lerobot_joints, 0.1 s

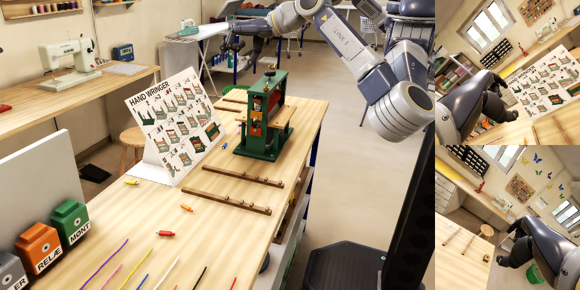R joints 87 76 -57 117 66 -68 23, 483 -361 389, 43 -1 -90, 90 0 43, 40, tips 15 9 124, 15 84 125, 6 44 74, -10 41 66, -22 39 60. L joints 86 76 -57 116 66 -68 23, 487 357 390, 42 0 -91, -91 0 -42, 40, tips 15 -9 124, 15 -85 126, 6 -44 74, -10 -40 66, -21 -39 60. Torso joints 680. Base. Camera 157 1184 600, 37 -80 -47, -91 -42 0
{"right_j1.pos": 86.6, "right_j2.pos": 75.6, "right_j3.pos": -57.4, "right_j4.pos": 116.5, "right_j5.pos": 65.6, "right_j6.pos": -67.8, "right_j7.pos": 22.8, "right_grip.pos": 42, "right_thumb_x.pos": 15.2, "right_thumb_y.pos": 9.0, "right_thumb_z.pos": 124.1, "right_index_x.pos": 15.1, "right_index_y.pos": 84.2, "right_index_z.pos": 125.2, "right_middle_x.pos": 6.3, "right_middle_y.pos": 43.6, "right_middle_z.pos": 74.2, "right_ring_x.pos": -9.9, "right_ring_y.pos": 40.5, "right_ring_z.pos": 66.4, "right_little_x.pos": -21.5, "right_little_y.pos": 38.8, "right_little_z.pos": 59.9, "left_j1.pos": 85.6, "left_j2.pos": 76.1, "left_j3.pos": -57.2, "left_j4.pos": 115.9, "left_j5.pos": 65.6, "left_j6.pos": -68.2, "left_j7.pos": 23.3, "left_grip.pos": 42, "left_thumb_x.pos": 14.8, "left_thumb_y.pos": -9.2, "left_thumb_z.pos": 124.1, "left_index_x.pos": 14.5, "left_index_y.pos": -84.5, "left_index_z.pos": 125.6, "left_middle_x.pos": 6.4, "left_middle_y.pos": -43.8, "left_middle_z.pos": 74.0, "left_ring_x.pos": -9.9, "left_ring_y.pos": -40.4, "left_ring_z.pos": 65.9, "left_little_x.pos": -21.1, "left_little_y.pos": -38.9, "left_little_z.pos": 59.6, "t1.pos": 679.6, "forward.pos": 0.0, "left.pos": 0.0, "turn_left.pos": 0.0}

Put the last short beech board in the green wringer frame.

{"right_j1.pos": 86.3, "right_j2.pos": 75.8, "right_j3.pos": -57.4, "right_j4.pos": 116.1, "right_j5.pos": 65.8, "right_j6.pos": -68.0, "right_j7.pos": 22.8, "right_grip.pos": 42, "right_thumb_x.pos": 15.1, "right_thumb_y.pos": 9.3, "right_thumb_z.pos": 124.1, "right_index_x.pos": 15.1, "right_index_y.pos": 84.4, "right_index_z.pos": 125.2, "right_middle_x.pos": 6.3, "right_middle_y.pos": 43.6, "right_middle_z.pos": 74.3, "right_ring_x.pos": -9.9, "right_ring_y.pos": 40.6, "right_ring_z.pos": 66.5, "right_little_x.pos": -21.3, "right_little_y.pos": 38.7, "right_little_z.pos": 59.9, "left_j1.pos": 85.4, "left_j2.pos": 76.1, "left_j3.pos": -57.4, "left_j4.pos": 115.8, "left_j5.pos": 65.4, "left_j6.pos": -68.1, "left_j7.pos": 23.3, "left_grip.pos": 42, "left_thumb_x.pos": 14.9, "left_thumb_y.pos": -9.9, "left_thumb_z.pos": 124.1, "left_index_x.pos": 14.6, "left_index_y.pos": -84.8, "left_index_z.pos": 125.6, "left_middle_x.pos": 6.2, "left_middle_y.pos": -43.9, "left_middle_z.pos": 73.7, "left_ring_x.pos": -9.9, "left_ring_y.pos": -40.6, "left_ring_z.pos": 65.6, "left_little_x.pos": -20.8, "left_little_y.pos": -38.8, "left_little_z.pos": 59.6, "t1.pos": 679.6, "forward.pos": 0.0, "left.pos": 0.1, "turn_left.pos": 0.0}
